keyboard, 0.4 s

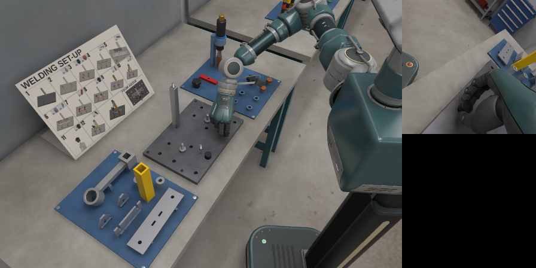R 92 822 728, 0 100 0, -25 0 -97, 16, tips 15 30 124, 23 60 125, 6 61 125, -11 43 56, -22 42 50. Base. Camera 860, 0 76 65, 100 -1 0

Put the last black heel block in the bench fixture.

> f5 w1 x15
